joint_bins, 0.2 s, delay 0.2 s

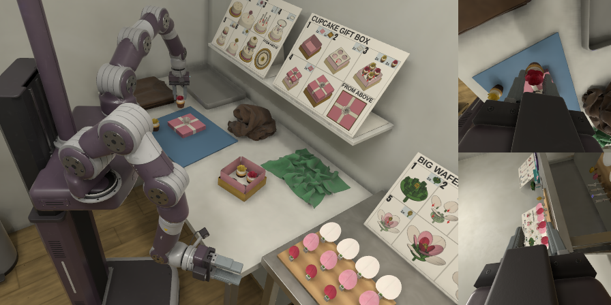R joints 21 50 85 58 1 -103 90, 437 -338 120, 93 -38 0, 0 0 -100, 47. L joints 69 58 9 78 0 34 21, 236 638 115, 1 1 -100, 100 0 1, 38. Torso joints 802. Base. Camera 338 -878 983, 8 78 -62, 100 -6 5

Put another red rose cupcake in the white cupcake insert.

128 128 128 128 128 128 128 129 112 108 137 153 128 113 144 94 128 128 128 128
